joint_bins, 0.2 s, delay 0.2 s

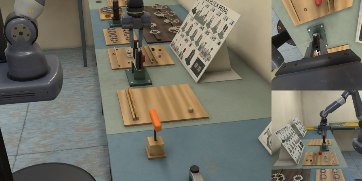R joints -6 31 93 0 56 -84, 481 48 987, 0 0 -100, 100 0 0, 22. Torso joints 540. Base. Camera 295 -1205 1456, 13 87 -47, 99 -15 -2

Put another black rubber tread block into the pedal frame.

128 130 129 128 125 128 42 128 128 128 128
